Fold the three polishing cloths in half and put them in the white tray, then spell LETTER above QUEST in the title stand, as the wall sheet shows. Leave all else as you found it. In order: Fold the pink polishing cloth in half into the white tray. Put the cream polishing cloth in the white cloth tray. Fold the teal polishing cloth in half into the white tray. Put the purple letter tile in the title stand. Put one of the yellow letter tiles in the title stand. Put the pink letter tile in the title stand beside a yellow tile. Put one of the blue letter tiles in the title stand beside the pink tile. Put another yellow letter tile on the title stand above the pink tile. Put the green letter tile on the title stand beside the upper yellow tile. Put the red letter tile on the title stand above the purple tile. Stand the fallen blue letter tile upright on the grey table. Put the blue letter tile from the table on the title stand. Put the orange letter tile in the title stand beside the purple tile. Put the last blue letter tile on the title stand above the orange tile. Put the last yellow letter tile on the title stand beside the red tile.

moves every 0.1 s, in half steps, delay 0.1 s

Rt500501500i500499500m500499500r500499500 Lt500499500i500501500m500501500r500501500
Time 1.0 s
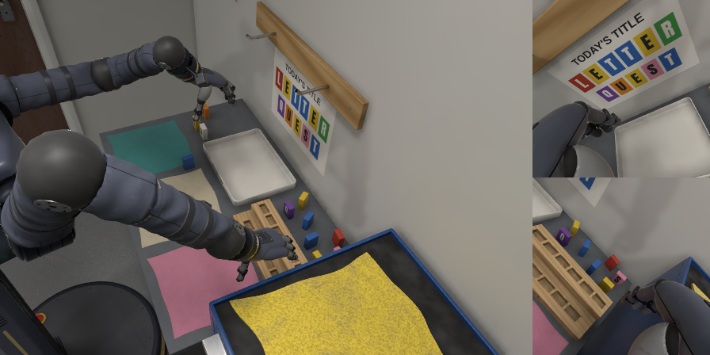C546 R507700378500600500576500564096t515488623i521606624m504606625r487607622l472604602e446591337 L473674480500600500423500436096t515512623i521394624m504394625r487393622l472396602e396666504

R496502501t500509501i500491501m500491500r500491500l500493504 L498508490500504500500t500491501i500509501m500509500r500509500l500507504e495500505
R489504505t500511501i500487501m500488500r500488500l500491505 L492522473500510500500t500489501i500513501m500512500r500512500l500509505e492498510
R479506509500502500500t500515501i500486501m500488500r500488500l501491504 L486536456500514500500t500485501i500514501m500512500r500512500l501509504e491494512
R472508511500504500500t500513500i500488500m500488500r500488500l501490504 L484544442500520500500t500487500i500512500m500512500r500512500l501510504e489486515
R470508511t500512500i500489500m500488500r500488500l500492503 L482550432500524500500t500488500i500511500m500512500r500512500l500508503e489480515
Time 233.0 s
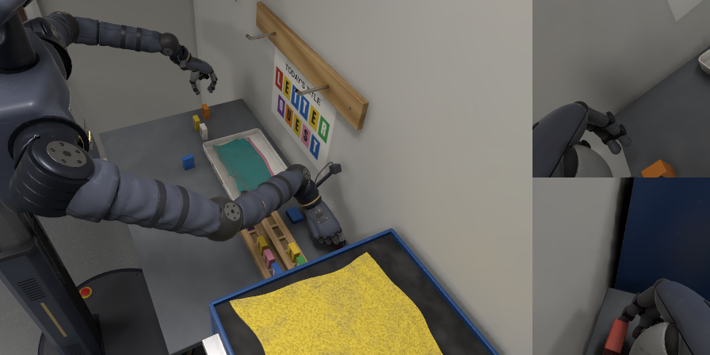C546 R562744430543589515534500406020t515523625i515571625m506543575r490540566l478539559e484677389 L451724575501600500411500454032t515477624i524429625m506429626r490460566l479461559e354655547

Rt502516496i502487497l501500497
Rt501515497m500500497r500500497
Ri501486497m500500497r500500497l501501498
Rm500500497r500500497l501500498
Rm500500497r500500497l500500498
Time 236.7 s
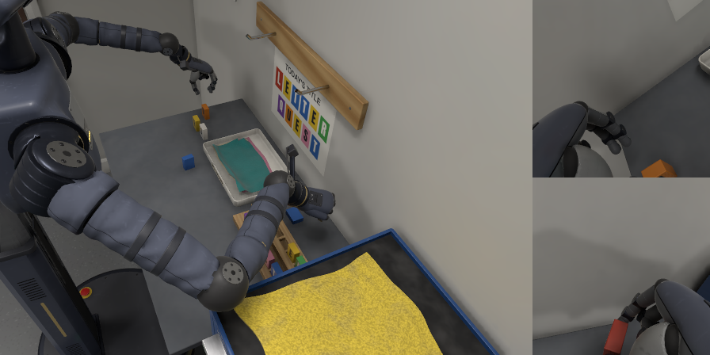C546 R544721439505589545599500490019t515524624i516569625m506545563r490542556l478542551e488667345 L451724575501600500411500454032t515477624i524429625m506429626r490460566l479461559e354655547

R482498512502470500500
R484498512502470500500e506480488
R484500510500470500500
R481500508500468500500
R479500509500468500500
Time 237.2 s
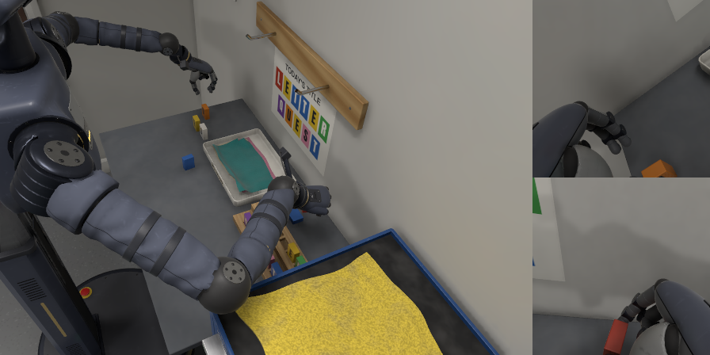C546 R539721442491589544598500519019t515524624i516569625m506545563r490542556l478542551e489663342 L451724575501600500411500454032t515477624i524429625m506429626r490460566l479461559e354655547

R479498509500470500500
R479498509500470500500
R482498510500470502500
R482496510500470502500i501487497r500501499
R480498511500468500500
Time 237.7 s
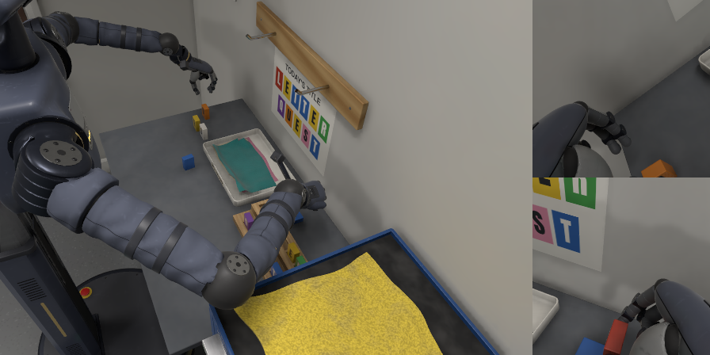C546 R533721444478589540588500547019t515524624i516569625m506545563r490542556l478542551e492658341 L451724575501600500411500454032t515477624i524429625m506429626r490460566l479461559e354655547

R478500511500468500500t502515497
R480498511500470500500e511484514
R480498511500470500500e509488514
R480498511500470500500
R480498511500470500500
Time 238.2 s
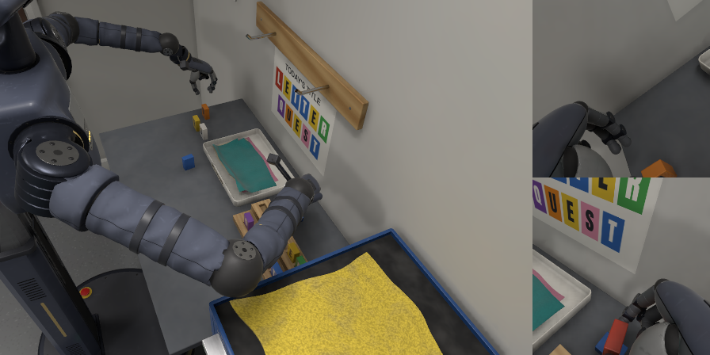C546 R527721447468589532571500571019t515524625i515570625m506545563r490543556l478542551e494653344 L451724575501600500411500454032t515477624i524429625m506429626r490460566l479461559e354655547

R482500510500468500500
R483500508500468500500
R487500507500470500500
R489500505500470500500
R487500505500468500500
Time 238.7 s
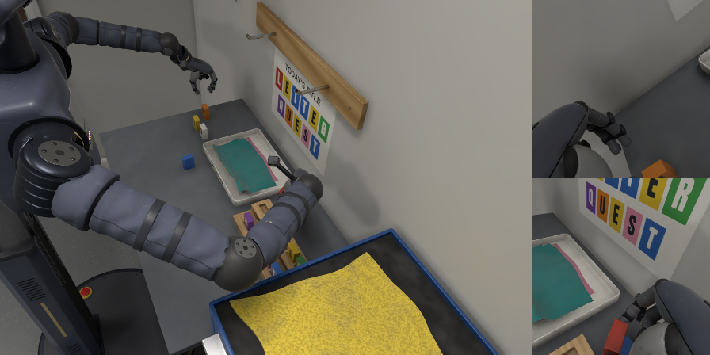C546 R522721449460589521547500588019t515524625i515570625m506545563r490543556l478542551e494657349 L451724575501600500411500454032t515477624i524429625m506429626r490460566l479461559e354655547

R487500505500468500500
R485500506500470500500
R487500505500470500500
R487500507500470500500
R487500507500470500500
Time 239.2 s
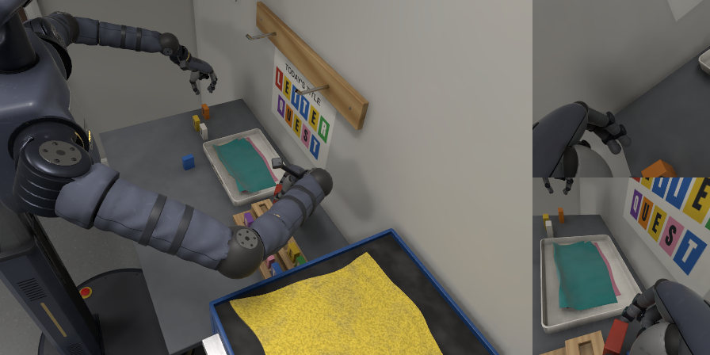C546 R518721450455589509519500598019t515524625i515570625m506545563r490543556l478542551e495660357 L451724575501600500411500454032t515477624i524429625m506429626r490460566l479461559e354655547

R487500505500470500500e507496537
R485500506500470500500
R485500506500468500500t500515496i502486496
R485498506500468500500
R487500505498470500500
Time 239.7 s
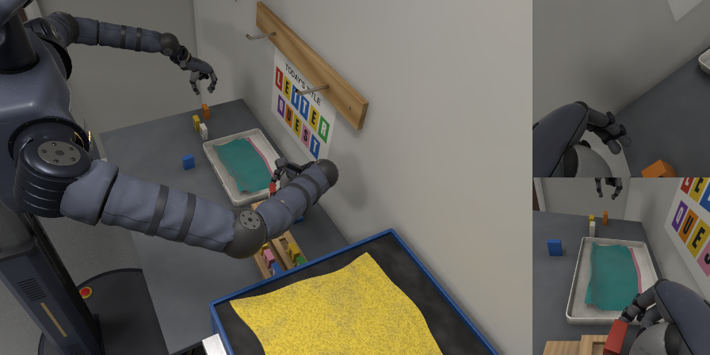C546 R514721451455589495489500599019t515524624i515570625m506545563r490543556l478542551e496660368 L451724575501600500411500454032t515477624i524429625m506429626r490460566l479461559e354656547

R487502507498470500500
R487504507500470500500
R487504505500470500500
R487514505500476498500
R491534506500484498500
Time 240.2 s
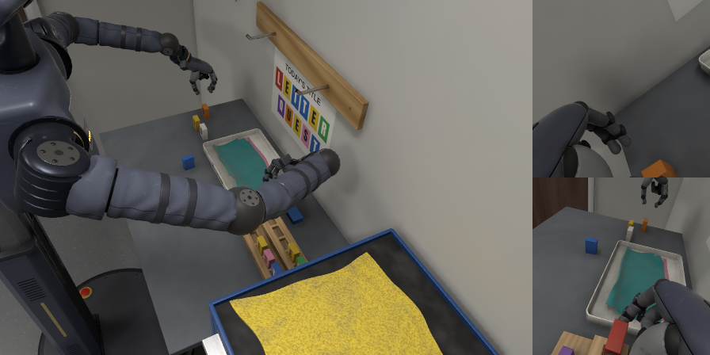C546 R511722453458589483461500592018t514524624i515570625m506545563r490543556l478542551e495660381 L451724575501600500411500454032t515477624i524429625m506429626r490460566l479461559e354656547

R494544501500490500500
R498540499
R499528496
hold
hold
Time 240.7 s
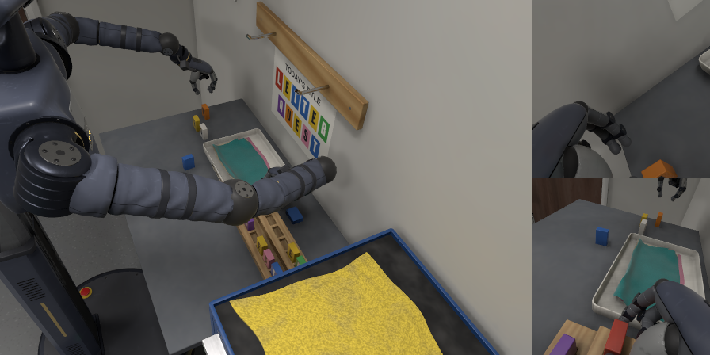C546 R510731453459589480456500590018t514524624i515570625m506545563r490543556l478542551e492664389 L451724575501600500411500454032t515477624i524429625m506429626r490460566l479461559e354656547

hold
R500500500
R500502500498500500500
R500504500
R498504500499500502500
R500504500
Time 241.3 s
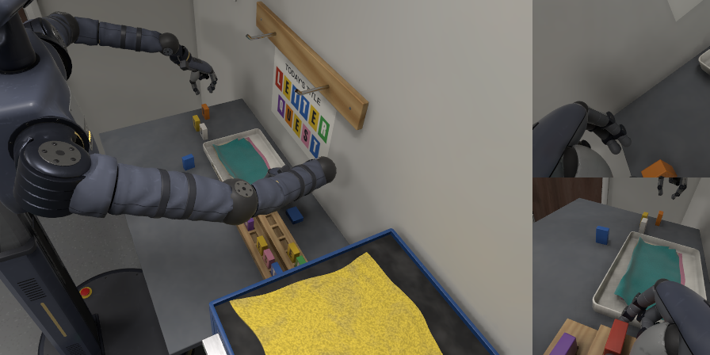C546 R510732453459589479456501590018t514524624i515570625m506545563r490543556l478542551e491664390 L451724575501600500411500454032t515477624i524429625m506429626r490460566l479461559e354656547

R500504500
R500508500
R500510500
R500510500
R500510500
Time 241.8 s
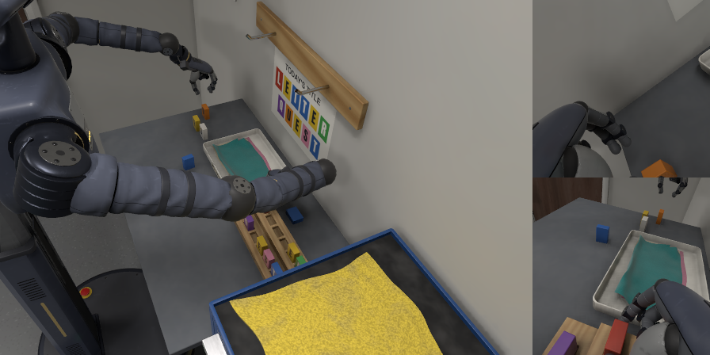C546 R510733453458588479456501590018t514524624i515570625m506545563r490543556l478542551e490664393 L451724575501600500411500454032t515477624i524429625m506429626r490460566l479461559e354656547

R500512500
R500508500t502514497
R500504500
hold
hold
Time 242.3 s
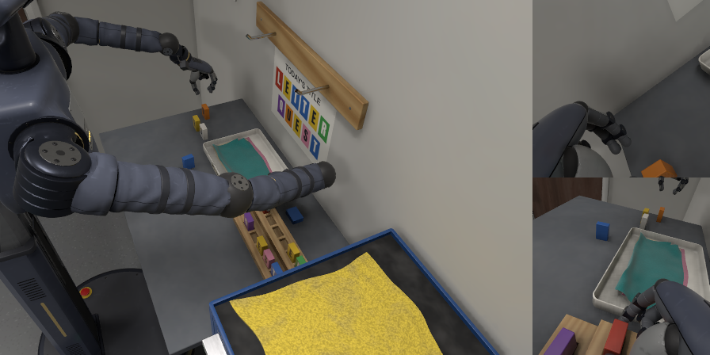C546 R510736453458588479456500590019t515524624i515570625m506545563r490543556l478542551e489665395 L451724575501600500411500454032t515477624i524429625m506429626r490460566l479461559e354656547

Rt501507499i501493499
Rt499500500i500500501
Rt500499500i500502500
Rt500497500i500503500
Rt500496500i500503500
Rt500492500i500507500m500499503r500499502l500499501
Rt500494500i500505500m500499506r500498506l500500503
Rr500499504l500499503
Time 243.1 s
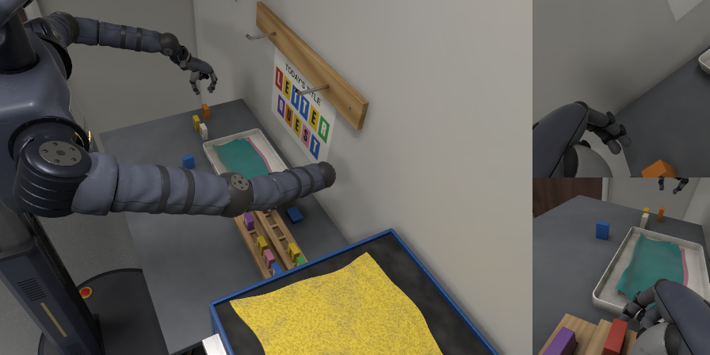C546 R510736453458588479456501590030t515516625i515577626m506544566r490541558l478541552e489665395 L451724575501600500411500454032t515477624i524429625m506429626r490460566l479461559e354656547

Rm500500506r500499503l501498506
Rm500500505r500499505
Rm500499505l500500503
Rr500500504l500500502
R500496500
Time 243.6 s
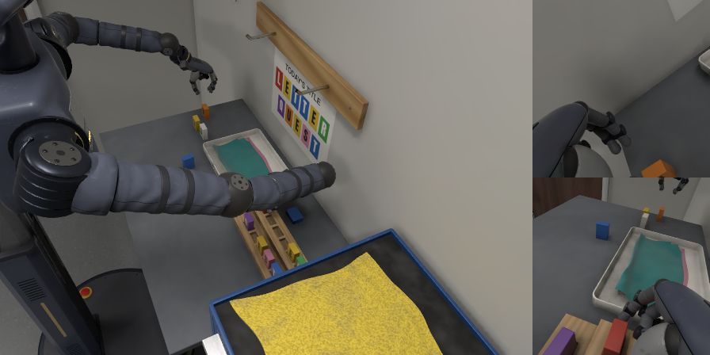C546 R510736453458588479456501590031t515515625i515578625m506544573r490540564l478540558e489665395 L451724575501600500411500454032t515477624i524429625m506429626r490460566l479461559e354656547

R500488500r500500501
R502478500
R502472500l501500501
R502468500e516480480
R502464500e516478480
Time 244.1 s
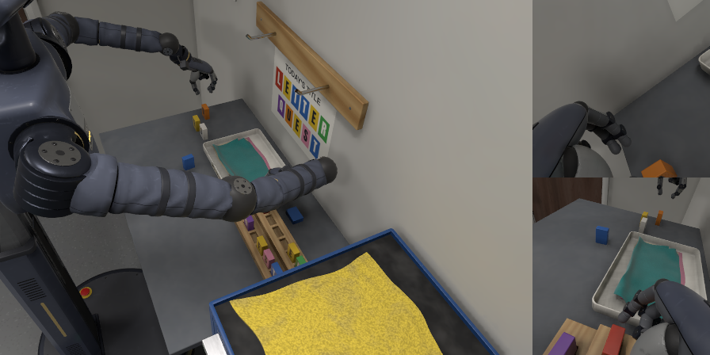C546 R510731453459589479456501590031t515515625i515578625m506543574r490540566l479539559e491664392 L451724575501600500411500454032t515477624i524429625m506429626r490460566l479461559e354656547

R501468498
R500478498
R500486498
hold
hold
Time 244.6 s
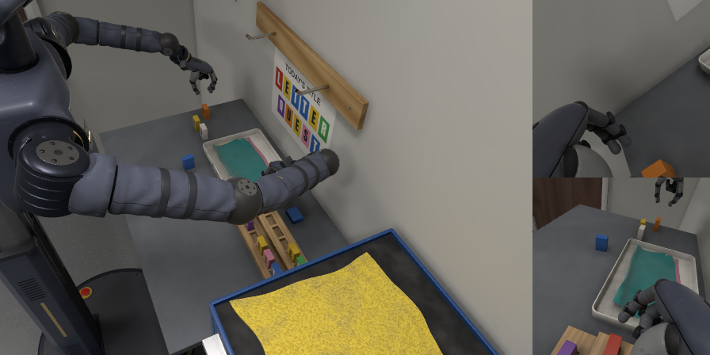C546 R510724452459589479456501590031t515515625i515578625m506543574r490540566l479539560e494660387 L451724575501600500411500454032t515477624i524429625m506429626r490460566l479461559e354655547

hold
R504500499497504495500
R506498499495512489500
R510496498496518484500
R512496497493522481500
R512494499493524481500
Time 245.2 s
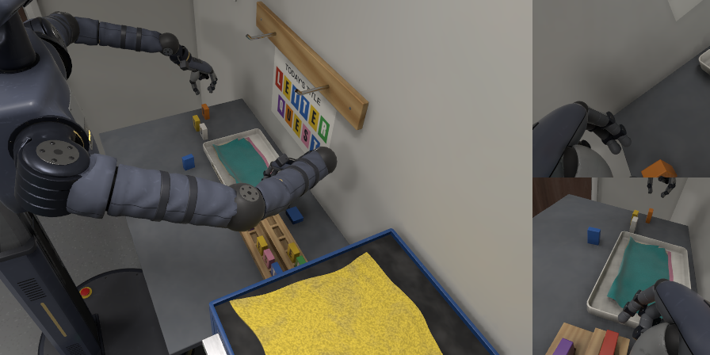C546 R512724452464591479463506593031t515515625i515578625m506543574r490540566l479539560e495659381 L451724575501600500411500454032t515477624i524429625m506429626r490460566l479461559e354655547

R512494499495522481500
R514494499495522479500
R512494497493524479500
R512496497493524481500
R514496497493524481500
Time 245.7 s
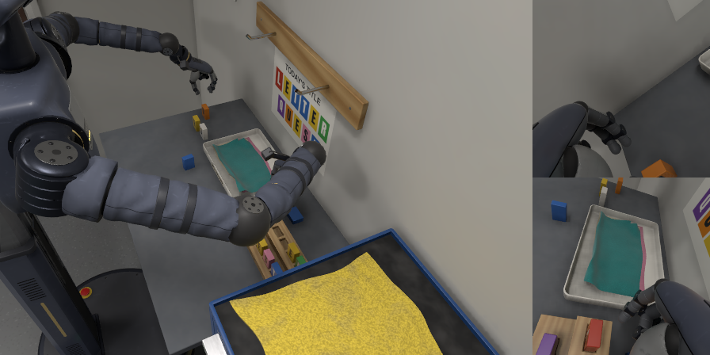C546 R516723452477595480487518598031t515515625i515578625m506543574r490540566l479539560e498655370 L451724575501600500411500454032t515477624i524429625m506429626r490460566l479461559e354655547

R514496499493524479500e509472486
R515496501493522479500
R513496501493522479500
R511498502493524479500
R513496501493524479500
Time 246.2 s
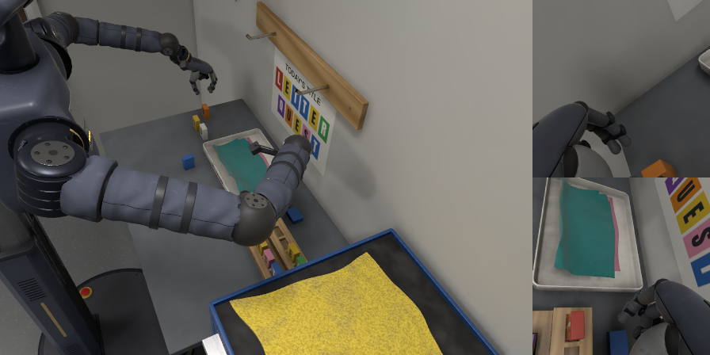C546 R520722452491597477513524596031t515515625i515578625m506543574r490540566l479539560e500648367 L451724575501600500411500454032t515477624i524429625m506429626r490460566l479461559e354656547

R515496501493522481500
R513498503493522481500
R511502504493524479500
R509508504493524479500
R507510504493522479500
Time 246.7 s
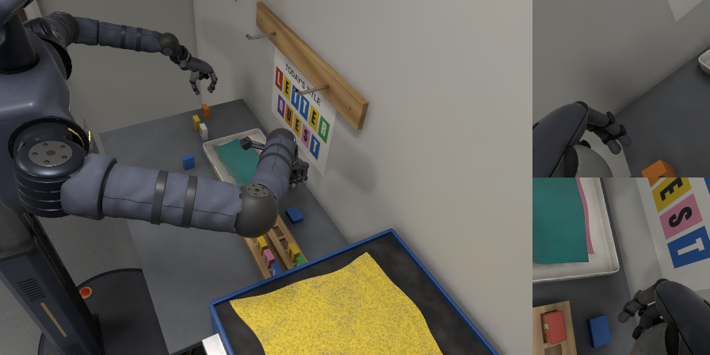C546 R524722452504596471539525589031t515515625i515578625m506543574r490540566l479539560e501645369 L451724575501600500411500454032t515477624i524429625m506429626r490460566l479461559e354655547

R506512507493522479500
R508512508493524479500e496506536
R508512508493524479500e495506542
R506512509493524479500e493510541
R504516509493522479500e491512541
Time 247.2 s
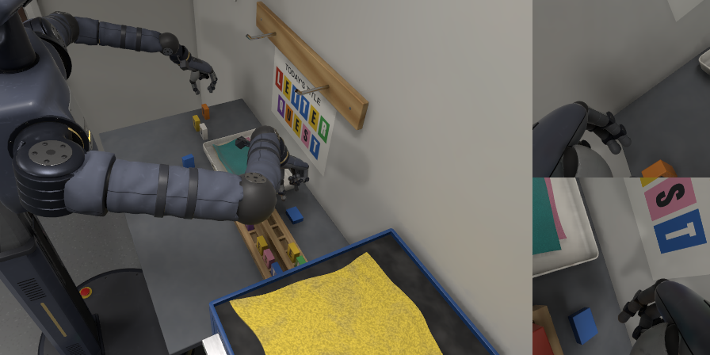C546 R527725454516592463563520576031t515515625i515578625m506543574r490540566l479539560e500646378 L451724575501600500411500454032t515477624i524429625m506429626r490460566l479461559e354655547

R507516511493522479500
R507516511493524479500
R506516509493524479500
R506518509493522481500
R508520508493520481500
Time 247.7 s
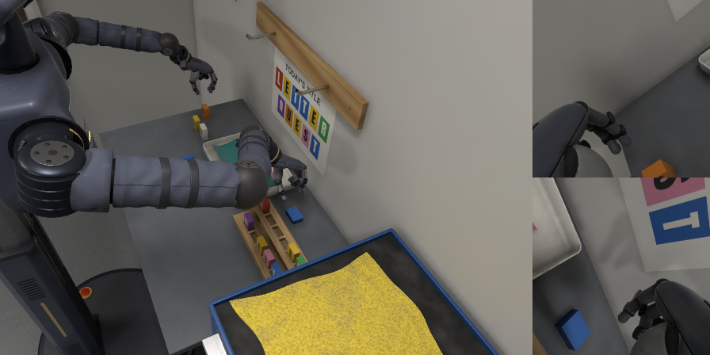C546 R529729456524585453581510558031t515515625i515578625m506543574r490540566l479539560e496651391 L451724575501600500411500454032t515477624i524429625m506429626r490460566l479461559e354655547

R508536506494518483500
R505550505495514487500
R501548504498508492500
R500538502499504496500
R500522498500502498500
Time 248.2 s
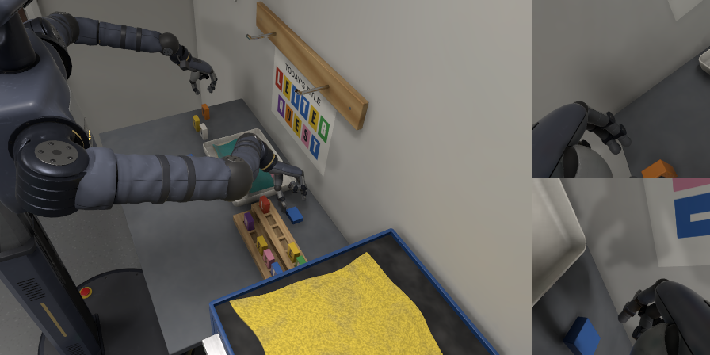C546 R531739458527579445589501545031t515515625i515578625m506543574r490540566l479539560e488660402 L451724575501600500411500454032t515477624i524429625m506429626r490460566l479461559e354655547

hold
hold
hold
R500510500
R498522500
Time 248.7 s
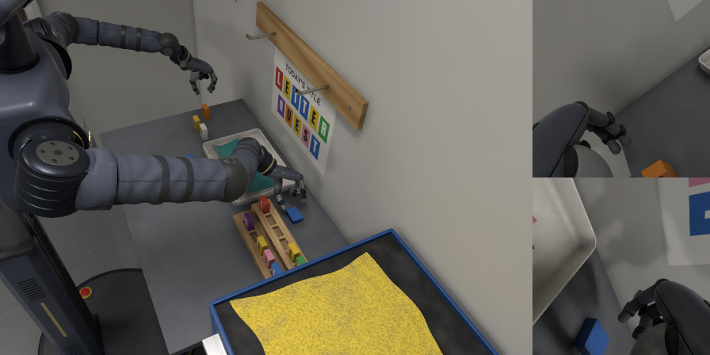C546 R531742457527579445590500544031t515515625i515578625m506543574r490540566l479539560e487662404 L451724575501600500411500454032t515477624i524429625m506429626r490460566l479461559e354655547

R496526499
R498524500
R500524498
R498524499
R498514500
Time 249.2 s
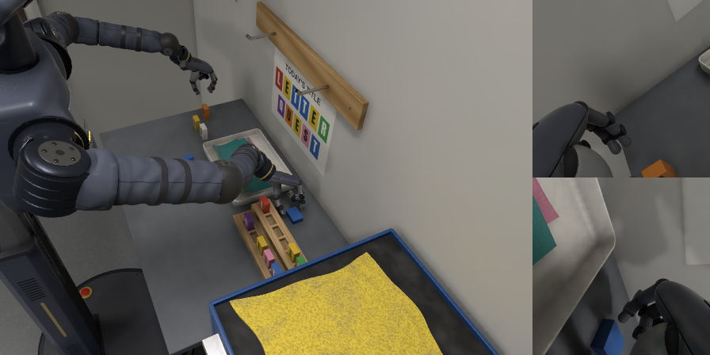C546 R530748457527579444590501544031t515515625i515578625m506543574r490540566l479539560e483666405 L451724575501600500411500454032t515477624i524429625m506429626r490460566l479461559e354655547

hold
hold
Rt500505500i500496500
Ri500495500
Rt500505500
Rt500505500i500495500
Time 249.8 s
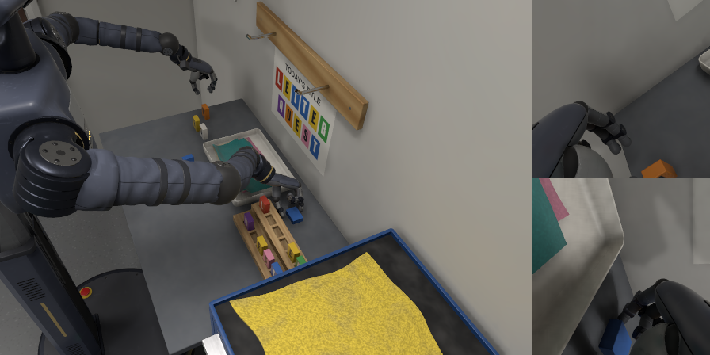C546 R530750457527579445590500544026t515518625i515575626m506543574r490540566l479539560e482668406 L451724575501600500411500454032t515477624i524429625m506429626r490460566l479461559e354655547

Rt500505500i500495500
Rt500505500i500495500
Rt500501500i500499500
Rt500506499i500494499m500500499l500500499
Rt501511497i501489497m500500497r500500497l500500497
Rt501515496i502485496
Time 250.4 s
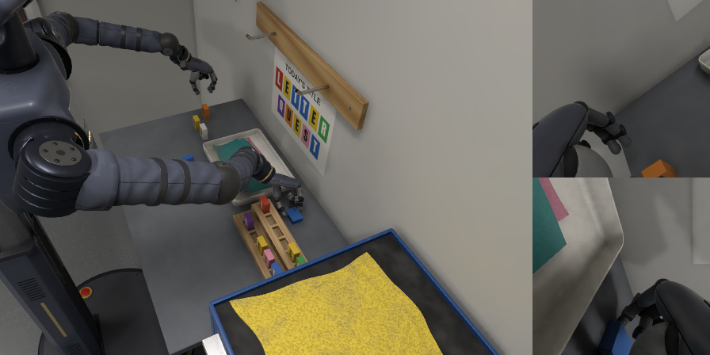C546 R530750457527579445590500544020t515522625i515571626m506543574r490540566l479539560e482668406 L451724575501600500411500454032t515477624i524429625m506429626r490460566l479461559e354655547

Rm500500497r500500497
Rt501515497i502485497m500500497r500500497l501501498
Rm500500497l501501498
Rm500500497r500500497l501501498
Ri501485496m500500497r500500497l500500498
hold
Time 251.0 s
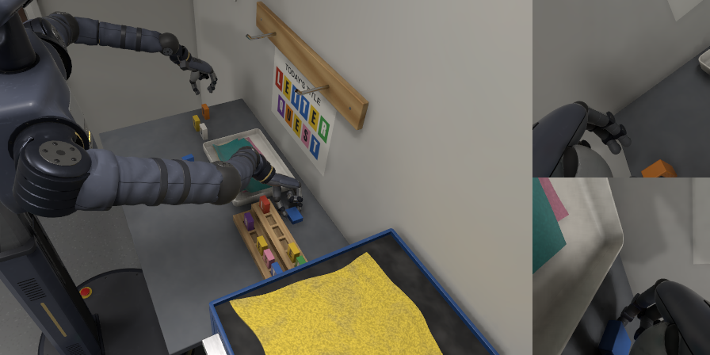C546 R530750457527579445590500544018t515524624i516569626m506543568r490540561l479541555e482668406 L451724575501600500411500454032t515477624i524429625m506429626r490460566l479461559e354655547

Rm500500497r500501497l500500498
hold
hold
R502496500m500501498r500501499l500501498
R502492500e502502491
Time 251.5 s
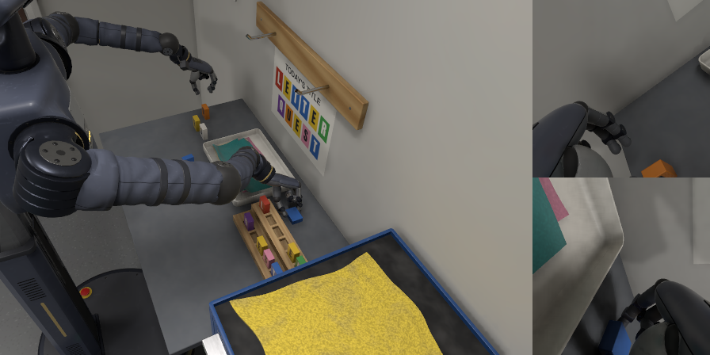C546 R530750457527579445590500544018t515523624i515569625m507544564r490541557l479541552e482667406 L451724575501600500411500454032t515477624i524429625m506429626r490460566l479461559e354655547

R502486500e506502488
R501480498m500501499r499502499e507498488
R502470500
R500462500500498502500
R500450500504494507500
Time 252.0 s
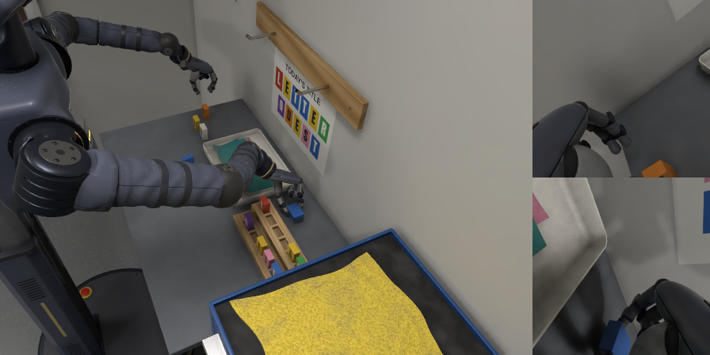C546 R530743458527579445589501545019t515523624i515569625m506545562r490543556l478542551e485666402 L451724575501600500411500454032t515477624i524429625m506429626r490460566l479461559e354655547

R501442498505490513500
R501440496508486519500
R501442496510486524500
R501444496510484524500e532456451
R500448498510484524500
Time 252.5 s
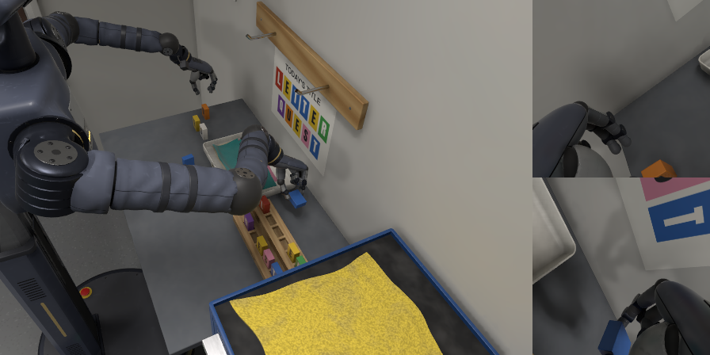C546 R530729457519586453583511555019t515523624i515569625m506545562r490543556l478542551e494658391 L451724575501600500411500454032t515477624i524429625m506429626r490460566l479461559e354655547

R492454500510484524500
R482464502510482524500
R466476504512482524500
R454486505512484524500
R449492504510484524500
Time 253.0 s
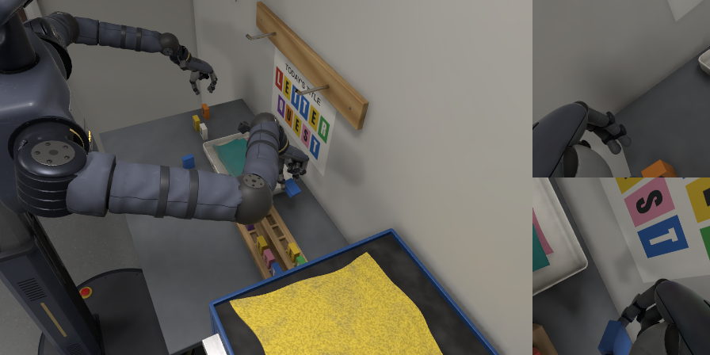C546 R524719458506594465569522569019t515523624i515569625m506545562r490543556l478542551e498650380 L451724575501600500411500454032t515477624i524429625m506429626r490460566l479461559e354655547

R448494504510484524500
R448496504510484524500t500515496
R446500505510484524500
R448500504510484526500
R448498504510482526500e498506484
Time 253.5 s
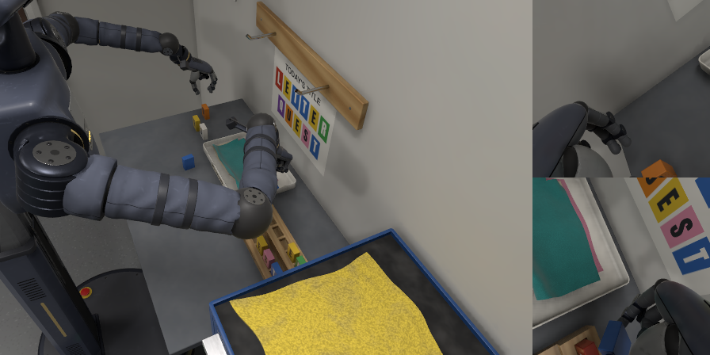C546 R509718460489596473551528581019t515523624i515569625m506545562r490543556l478542551e498652373 L451724575501600500411500454032t515477624i524429625m506429626r490460566l479461559e354655547

R448494504510482524500
R448494504510484524500
R448496504512484524500
R450496506512484524500
R452496505510484524500
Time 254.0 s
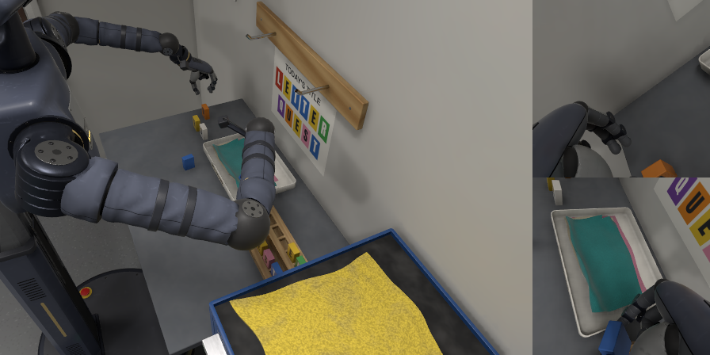C546 R493717461471593480529529591019t514523624i515569625m506545562r490543556l478542551e497656369 L451724575501600500411500454032t515477624i524429625m506429626r490460566l479461559e354655547

R452496505510482524500
R450500506510482524500
R448502504510484524500
R444512505510484524500
R444520505512484524500
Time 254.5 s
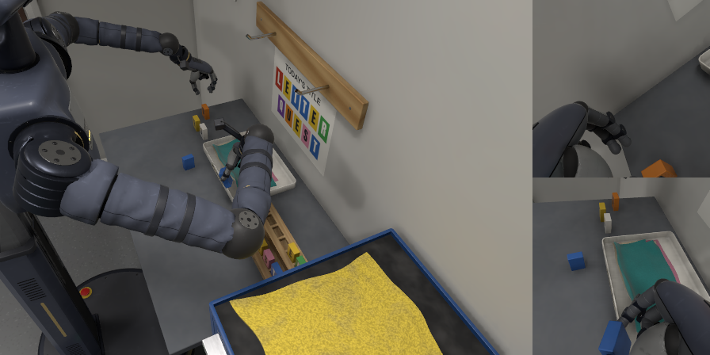C546 R479716463453586482507524597019t514523624i515569625m506545562r490543556l478542551e495662368 L451724575501600500411500454032t515477624i524429625m506429626r490460566l479461559e354655547

R442526507510484524500e482536510
R443528509510482524500e481536517
R443526509510482524500
R442524507510484524500
R442522505512484524500
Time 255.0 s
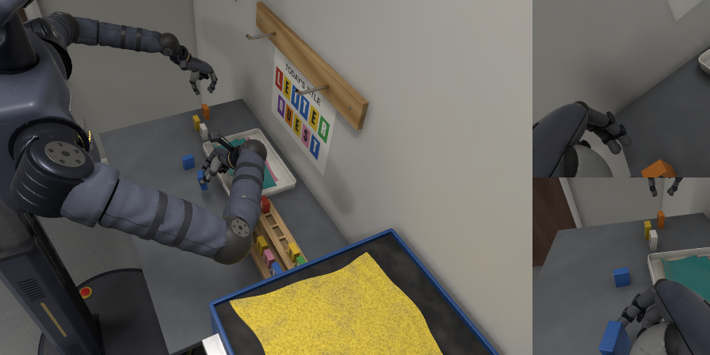C546 R462723465437575481487514598019t514523624i515569625m506545562r490543556l478542551e490672372 L451724575501600500411500454032t515477624i524429625m506429626r490460566l479461559e354656547

R442524505511484522500
R446528506509486521500
R454536505507488519500
R468550503505492513500
R484560502503496505500e479516525
